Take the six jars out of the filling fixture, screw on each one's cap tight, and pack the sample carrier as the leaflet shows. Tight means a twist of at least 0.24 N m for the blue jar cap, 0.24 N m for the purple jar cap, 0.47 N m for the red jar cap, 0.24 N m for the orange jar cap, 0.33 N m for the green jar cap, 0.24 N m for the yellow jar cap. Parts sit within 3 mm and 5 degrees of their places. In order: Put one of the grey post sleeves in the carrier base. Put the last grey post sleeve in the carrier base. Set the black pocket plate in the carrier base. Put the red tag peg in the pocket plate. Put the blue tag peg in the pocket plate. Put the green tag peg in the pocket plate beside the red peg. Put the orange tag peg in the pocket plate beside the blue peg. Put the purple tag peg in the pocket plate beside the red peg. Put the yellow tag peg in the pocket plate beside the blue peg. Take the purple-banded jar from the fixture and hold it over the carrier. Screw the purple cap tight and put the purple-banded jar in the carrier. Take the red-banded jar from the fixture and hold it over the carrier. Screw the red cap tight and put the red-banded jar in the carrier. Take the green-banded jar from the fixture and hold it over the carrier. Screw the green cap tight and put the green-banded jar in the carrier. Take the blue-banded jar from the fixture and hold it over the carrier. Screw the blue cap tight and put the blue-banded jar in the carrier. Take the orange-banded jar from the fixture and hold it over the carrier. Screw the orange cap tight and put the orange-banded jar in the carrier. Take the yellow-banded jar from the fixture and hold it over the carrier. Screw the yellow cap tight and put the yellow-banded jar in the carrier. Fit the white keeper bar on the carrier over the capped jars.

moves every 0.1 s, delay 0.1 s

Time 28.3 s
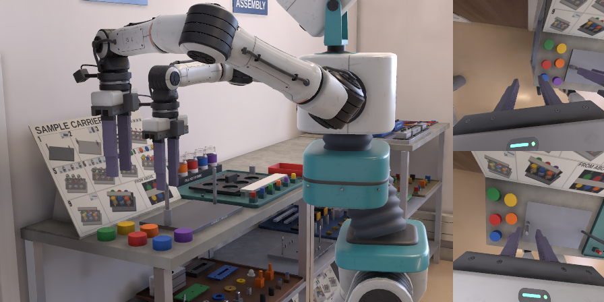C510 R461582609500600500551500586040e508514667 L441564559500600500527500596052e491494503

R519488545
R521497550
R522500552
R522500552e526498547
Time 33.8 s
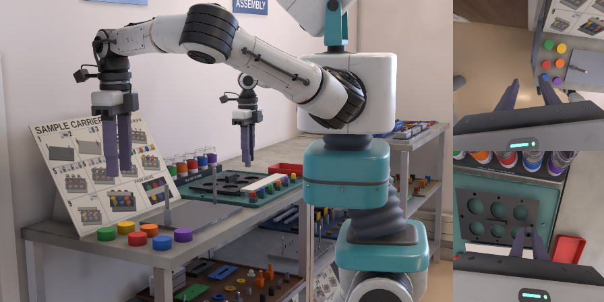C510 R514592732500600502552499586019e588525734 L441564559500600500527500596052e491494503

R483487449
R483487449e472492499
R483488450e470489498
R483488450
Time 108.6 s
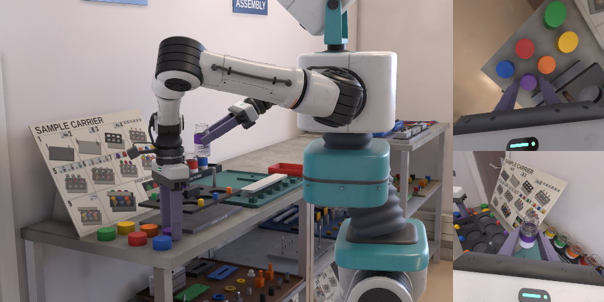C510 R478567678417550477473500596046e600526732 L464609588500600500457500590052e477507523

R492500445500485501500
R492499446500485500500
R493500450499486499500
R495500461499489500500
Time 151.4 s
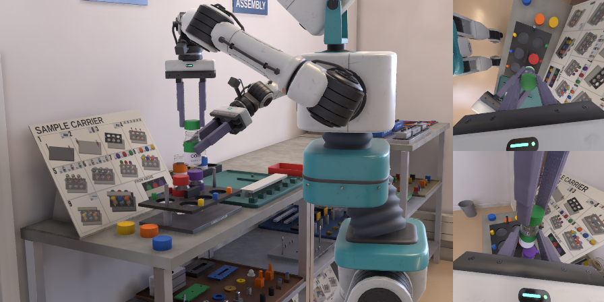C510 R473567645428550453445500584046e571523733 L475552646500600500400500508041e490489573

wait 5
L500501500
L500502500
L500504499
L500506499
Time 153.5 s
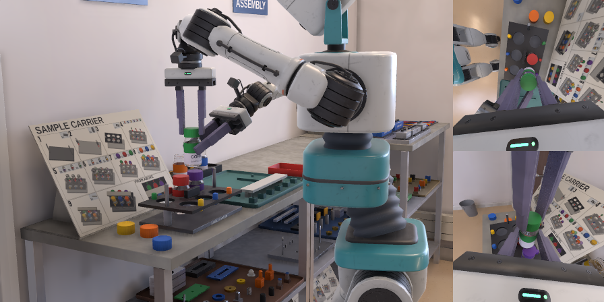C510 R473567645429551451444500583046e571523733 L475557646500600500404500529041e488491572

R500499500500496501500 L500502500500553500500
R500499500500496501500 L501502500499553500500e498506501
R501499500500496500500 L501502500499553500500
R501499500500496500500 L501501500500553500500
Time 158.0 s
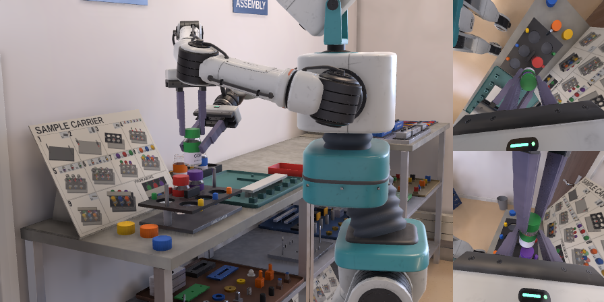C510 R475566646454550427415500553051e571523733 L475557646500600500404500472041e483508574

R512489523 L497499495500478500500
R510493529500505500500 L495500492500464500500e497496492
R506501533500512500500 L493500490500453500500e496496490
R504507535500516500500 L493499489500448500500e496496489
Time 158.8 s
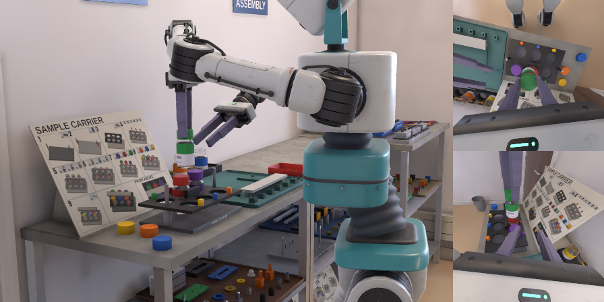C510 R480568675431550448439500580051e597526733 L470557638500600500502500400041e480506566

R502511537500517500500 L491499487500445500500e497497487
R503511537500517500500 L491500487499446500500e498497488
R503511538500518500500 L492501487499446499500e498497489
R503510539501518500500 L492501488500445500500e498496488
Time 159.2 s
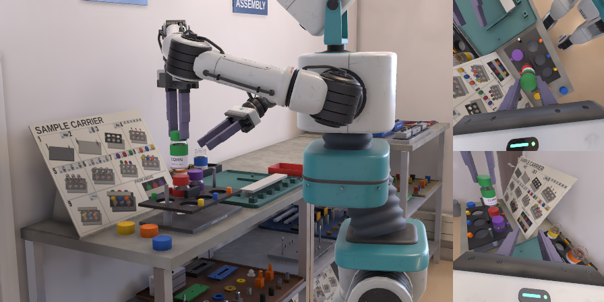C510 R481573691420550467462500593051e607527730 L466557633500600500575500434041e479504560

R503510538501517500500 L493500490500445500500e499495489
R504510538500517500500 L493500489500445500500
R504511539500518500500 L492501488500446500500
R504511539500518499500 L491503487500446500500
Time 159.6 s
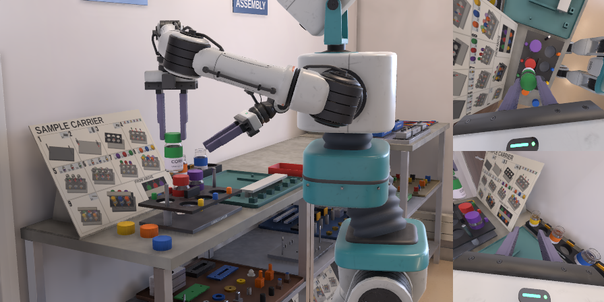C510 R483577707414550489487500599051e613527728 L463558628500600500599500510041e478503555

R504510539500518500500 L493506489500445500500e499497490
R505510539500518500500 L495509492500445499500e500495492
R505510539500518500500 L496509494500446500500
R505510539500518500500 L496509494500446500500
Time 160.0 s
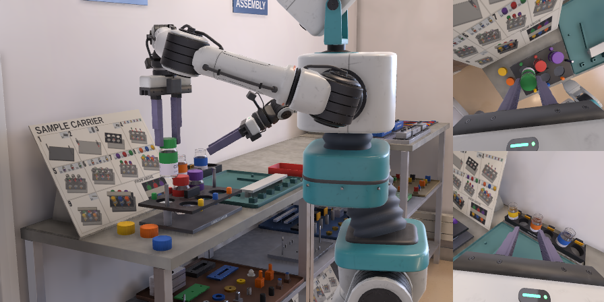C510 R484582724414550512513500599051e614530728 L460561624500600500560500580041e478502551

R506511538500518500500 L496511494500445500500
R506511538500518500500 L497512495500446499500e500498495
R505510538500518500500 L497512496500448500500
R502511536500516500500 L497514496500459500500
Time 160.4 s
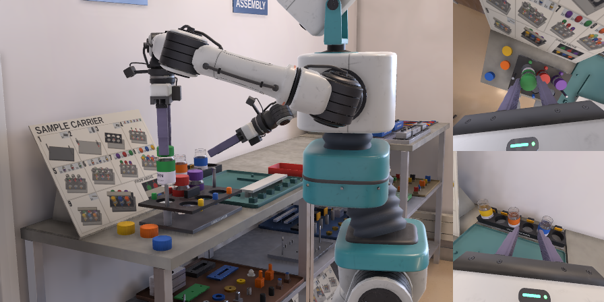C510 R487587741420550534539500592051e611530729 L458566622500600500484500599041e477502549

R496513531501513500500 L499520497500477500500
R492513523501508500500 L499518499500491500500
R490511514 L500511500
R492507508 L500505500
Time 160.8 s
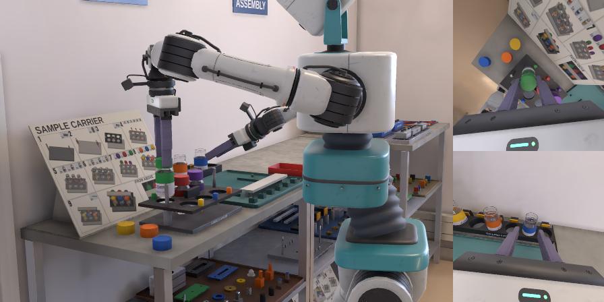C510 R484592751425550544550500586051e603528732 L458573621500600500463500593041e476505548

hold
hold
hold
hold
hold
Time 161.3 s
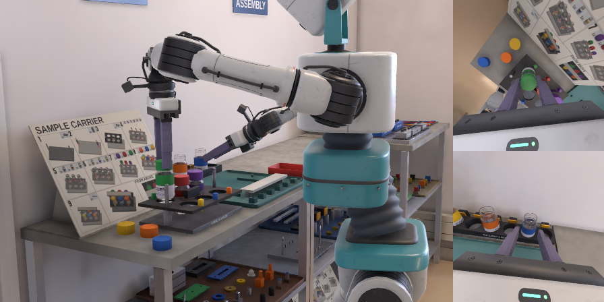C510 R483592752425550544550500586051e601528732 L458574621500600500463500593041e476505548

hold
L501500500
L501502500
L500504500
L500505500
L500505500
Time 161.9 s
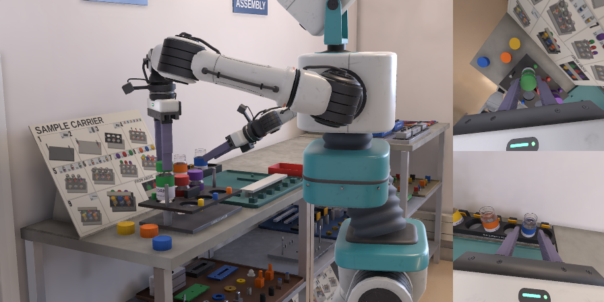C510 R483592752425550544550500586051e601528732 L458575621500600500463500593041e476505548

L500505500
L500505500
hold
hold
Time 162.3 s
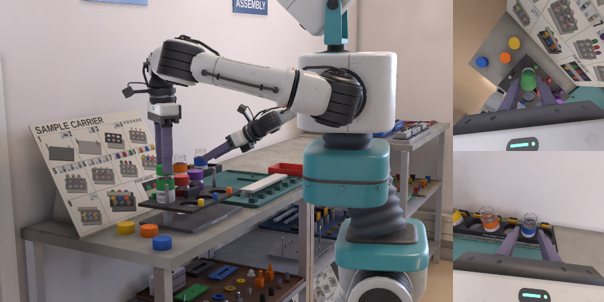C510 R483592752425550544550500586051e601528732 L458577621500600500463500593041e476507548

hold
R493504504 L500510500
R487509508 L500519500
R485511509 L500519500
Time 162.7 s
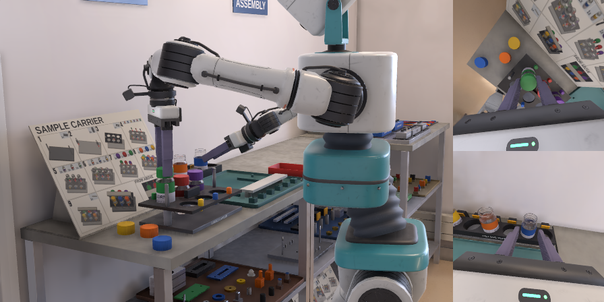C510 R480594754425550544550500586051e597527733 L458581621500600500463500593041e475509548

R486510509e481500502 L500513500
R487508508e483502502 L500510500e499504500
R488508507e485502501 L500509500e499503501
R493505504 L500505500
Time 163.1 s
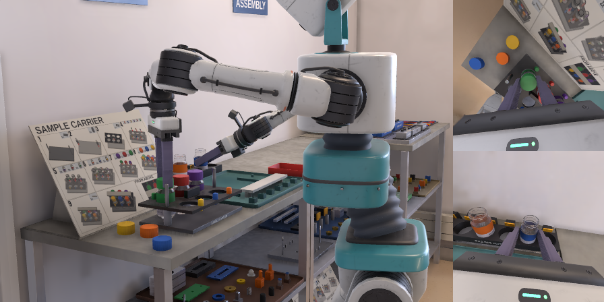C510 R474598757425550544550500586051e590527734 L458586621500600500463500593041e475511548

hold
hold
hold
L500500500
R500500500500501500460 L500500500500499500511
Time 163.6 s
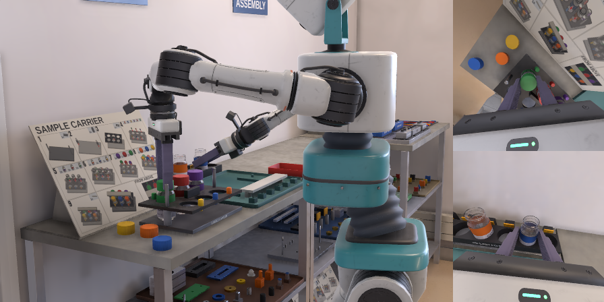C510 R474599758425550544550500586051e589527734 L458587621500600500463500593041e475511548

R500500500500501500460
R500500500499500500460 L500500500500500500500
R500500500500500500460
R500501500500500500490
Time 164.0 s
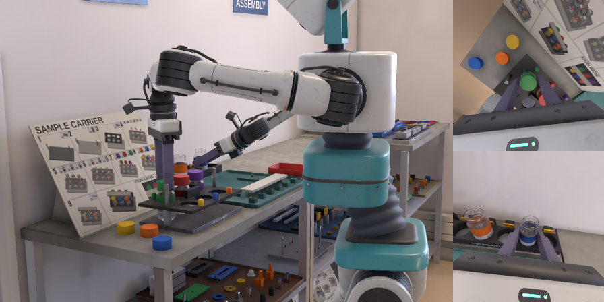C510 R474599758425550544551500586046e589527734 L458587621500600500463500593052e475511548

R500500499500500500490
R500493500500500499490 L500495500
R500480500 L500487500
R506470497 L500480495500499500500
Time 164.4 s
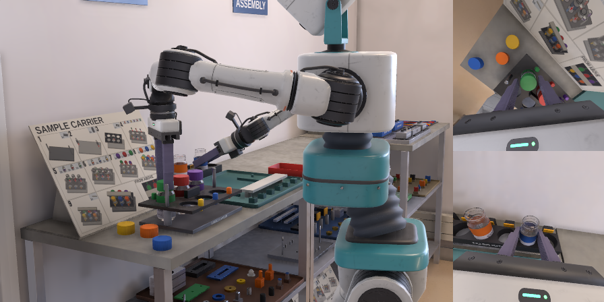C510 R474597757426551544551500586046e590527734 L458585621500600500463500593052e475510548

R517469490 L501478487500497500500
R524474480500498501500 L502482479500494500500
R525479469500495501500 L502490470500491500500e502490471
R516483459500491500500 L502496465500489500500e503492466
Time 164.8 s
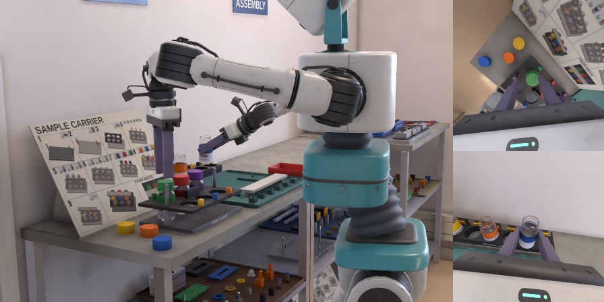C510 R480586753425550543550500587046e601527732 L458578616500600500459500591052e475507543

R503484451500487500500 L502499463500489500500e504495465
R494485447500484500500 L501501463500489499500
R491485447500484500500 L501504464500489499500
R492485447500484500500 L502509465499489500500
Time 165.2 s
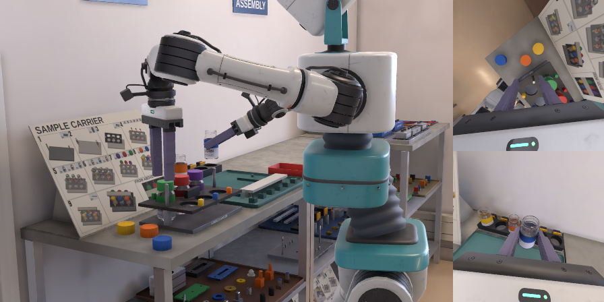C510 R483578730418550527531500595046e609528730 L459577598500600501442499582052e478505523

R492484447500483500500 L502514467499488500500
R492485447499483501500 L502519469499488499500
R493485446499484500500 L501522471500489499500
R493487446500484500500 L501524473500490500500
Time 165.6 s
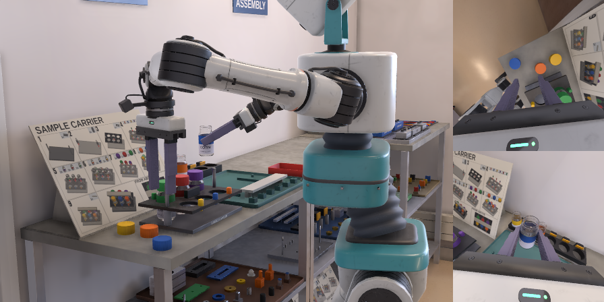C510 R480572710414550509510500599046e607527730 L460583586500600500430500572052e480508514

R493490446500483500500 L502525474500489500500
R493493445500483501500 L501523478499491500500e507506483
R494495445500483501500 L501522484499494500500
R494498445500483500500e470492505 L500519491500496500500e502504496
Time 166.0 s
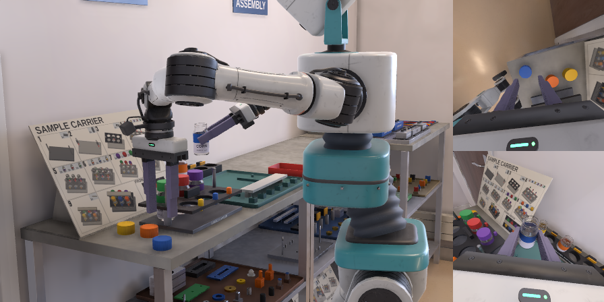C510 R476567683415550485482500598046e596526733 L460594574500600500420500560052e484513503

R495500445499483500500 L500518496e500509497
R495499446500483500500 L500513499e499507500
R495500445500483500500 Le499504501
R496499452499485500500
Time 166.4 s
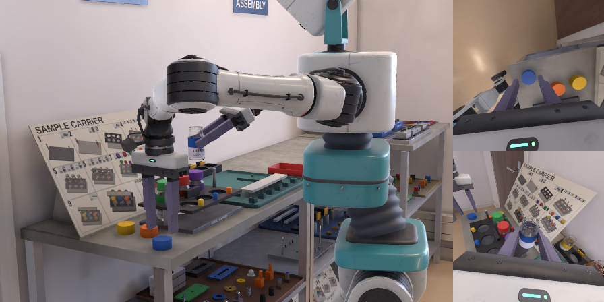C510 R474567659422550464458500591046e579522734 L461601572500600500418500557052e484516503

R497500463499489500500
R498500478500493500500
R500500491
hold
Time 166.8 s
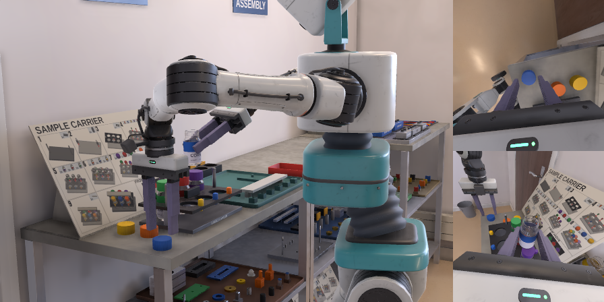C510 R473567646428550453446500584046e571520733 L461601572500600500418500557052e484516503

hold
hold
hold
L499508500
L499516499
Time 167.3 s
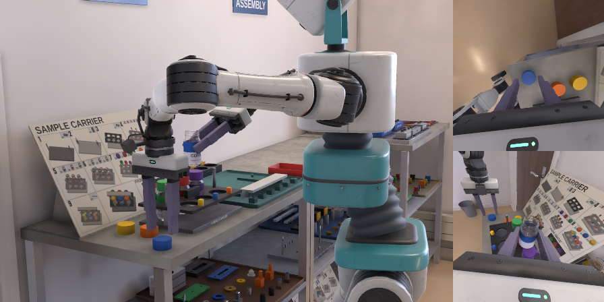C510 R473567645428550453445500584046e571520733 L461601572500600500418500557052e484516503

L499519499
L499517499
L500511500
hold
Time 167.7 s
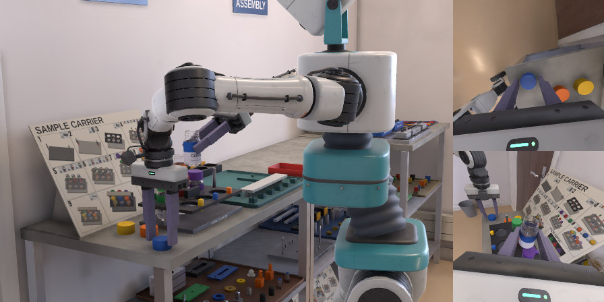C510 R473567645428550453445500584046e571520733 L460608572500600500418500557052e483519504

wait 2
L500500500500500500460
L500500500500500500460
L500500500500500500460
hold
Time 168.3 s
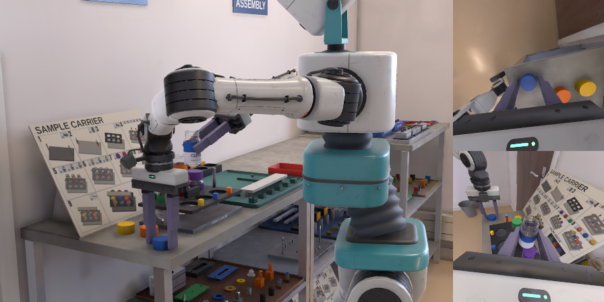C510 R473567645428550453445500584046e571520733 L460609572500600500418500557047e483519504

L500500500500500500490
L500500500500500500490
L500492501500500500490
L501478502
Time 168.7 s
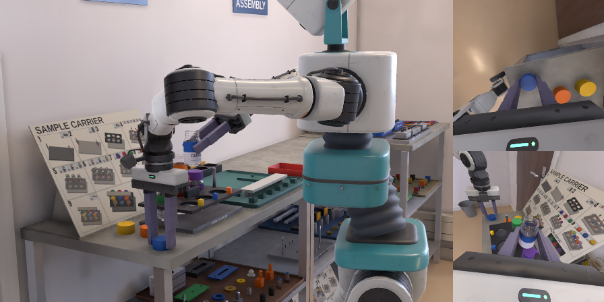C510 R473567645428550453445500584046e571520733 L460608572500600500418500558041e483519504

L502466508500498500500e500482505
L503460518500495500500
L505457526499494500500
L506458530499493499500
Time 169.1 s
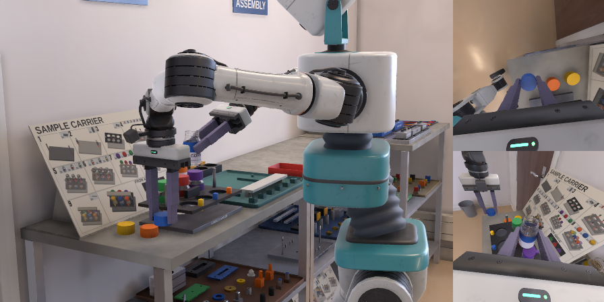C510 R473567645428550453445500584046e571520733 L461594578500600500416499554041e483513505

L506460533500492499500
L506461534501492500500
L507463536500492500500e497477531
L508467539500492500500
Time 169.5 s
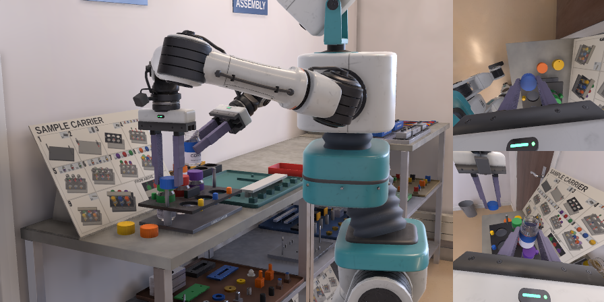C510 R473567645428550453445500584046e571520733 L464574594500600500409500542041e479502521

L508469542500492500500
L508470543501492500500
L508471542501493500500
L508471542500493501500
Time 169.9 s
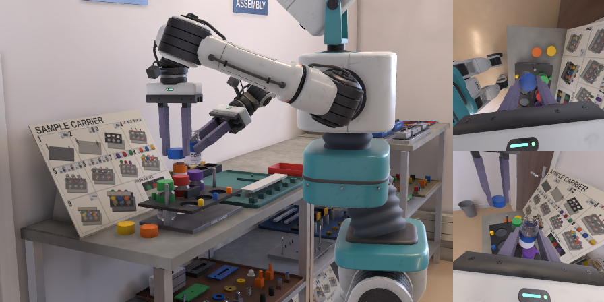C510 R473567645428550453445500584046e571520733 L468562610501600500405501532041e479497534

L508472543500492501500
L508474545500492500500e512487544
L509479546501492500500e515489546
L509486548501492501500e517494548
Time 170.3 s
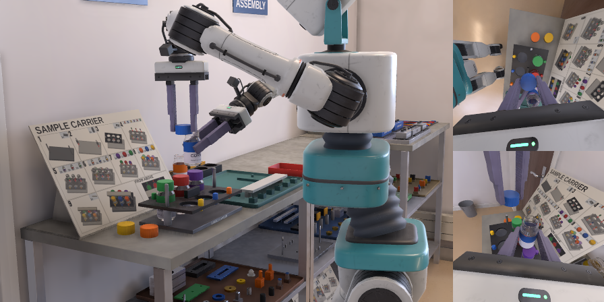C510 R473567645428550453445500584046e571520733 L471551629501600499402501521041e482491553

L508496543501493501500
L505506531501495501500
L502510517
L501508506
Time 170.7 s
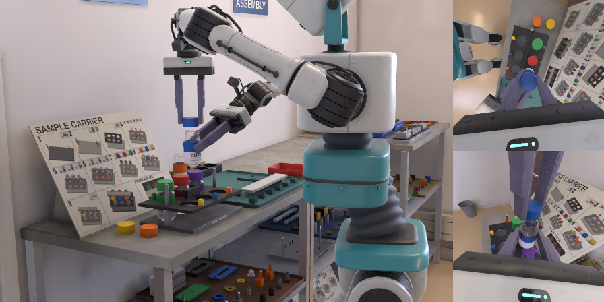C510 R473567645428550453445500584046e571520733 L474550645500600500401500512041e489491571

L500504501500500500500
hold
hold
hold
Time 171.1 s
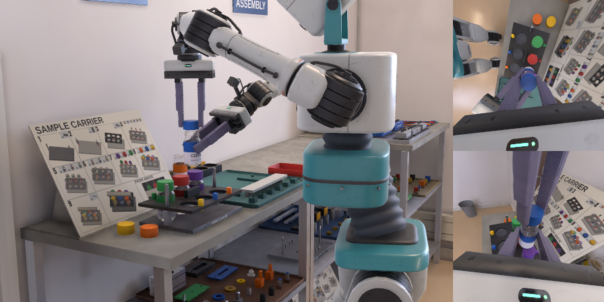C510 R473567645428550453445500584046e571520733 L474552646500600500401500512041e489492573

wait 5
L501500501
L501502501
L501504500
L500506500
L500506500
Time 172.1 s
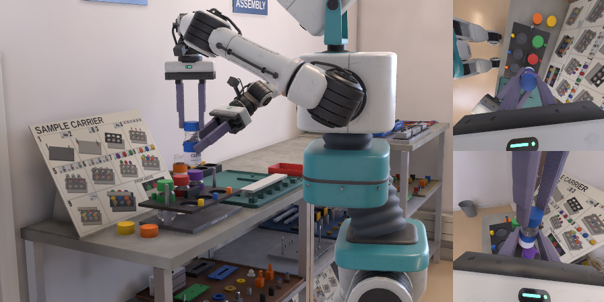C510 R473567645428550453445500584046e571520733 L475553646500600500401500512041e489492573

L501506500
L500506500
L500506500
L500506500
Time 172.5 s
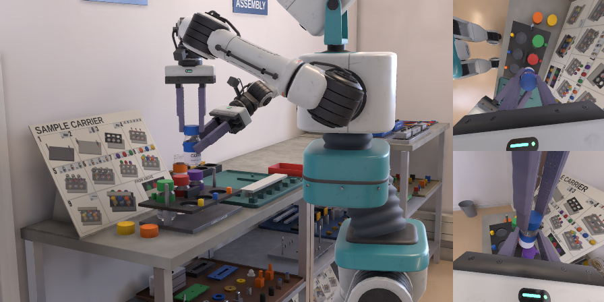C510 R473567645428550453445500584046e571520733 L475556646500600500401500512041e488494573

L500504500
hold
hold
R500498499500498500500 L500501500500521500500
R500498499500496500500 L500501500500543500500e497505500
